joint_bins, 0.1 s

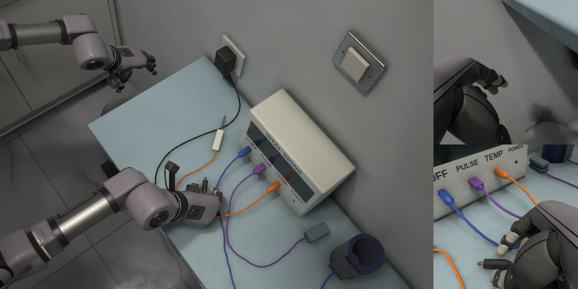R joints 0 21 89 9 -47 75, 527 -422 833, 42 41 -81, 55 -82 -13, 9, tips 15 29 124, 22 63 126, 5 44 75, -11 40 66, -27 38 59. L joints 30 -16 40 153 36 -160, 595 -13 734, 0 0 -100, -100 0 0, 96, tips 15 12 123, 26 -105 124, 5 -106 125, -16 -106 122, -40 -102 103. Torso joints 516. Camera 270 -651 1855, 31 27 -91, 79 -61 9

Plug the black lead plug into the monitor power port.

128 128 128 128 128 128 7 128 130 128 128 125 128 128 128 128 128 128 128 128 128 128 128 128 128 128 128 128 255 128 128 128 128 128 128 128 128 128 128 128 128 128 128 128 128
